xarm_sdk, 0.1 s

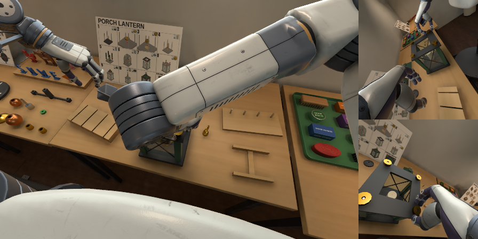R 332 75 986, 1 0 -100, 95 -31 1, 28, tips 12 24 124, 23 66 125, 6 68 124, -9 40 58, -22 41 52. L 425 394 1003, 0 0 -100, -25 97 0, 44, tips 15 -17 124, 24 -77 125, 6 -76 125, -10 -40 66, -21 -39 59. Base. Head 14 55. Camera 120 17 1348, 56 14 -82, 24 -97 0
right.set_servo_cartesian([331.9, 74.9, 986.0, 179.7, 0.0, 72.1])
right.set_gripper_position(246)
right.move_thumb(12.2, 24.5, 124.0)
right.move_index(23.4, 66.4, 124.7)
right.move_middle(5.8, 68.2, 124.2)
right.move_ring(-9.5, 40.5, 57.7)
right.move_little(-21.8, 40.5, 52.2)
left.set_servo_cartesian([425.2, 393.9, 1003.1, 179.9, 0.0, -165.7])
left.set_gripper_position(388)
left.move_thumb(15.0, -17.4, 124.1)
left.move_index(23.7, -76.5, 125.1)
left.move_middle(5.9, -75.9, 125.0)
left.move_ring(-9.5, -40.3, 65.6)
left.move_little(-21.4, -39.3, 59.2)
base.move(0.0, 0.0, 0.0)
head.move(13.7, 55.1)

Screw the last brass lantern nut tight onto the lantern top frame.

right.set_servo_cartesian([331.7, 74.4, 985.7, 179.7, 0.0, 72.1])
right.set_gripper_position(310)
right.move_thumb(14.2, 21.5, 125.0)
right.move_index(23.4, 70.3, 125.5)
right.move_middle(6.6, 71.5, 124.9)
right.move_ring(-10.5, 41.5, 62.7)
right.move_little(-20.7, 39.5, 57.2)
left.set_servo_cartesian([425.1, 393.7, 1002.9, 179.9, 0.0, -165.6])
left.set_gripper_position(387)
left.move_thumb(15.1, -17.1, 124.1)
left.move_index(23.6, -76.7, 125.1)
left.move_middle(5.8, -75.9, 124.9)
left.move_ring(-9.6, -40.4, 65.3)
left.move_little(-21.3, -39.6, 58.8)
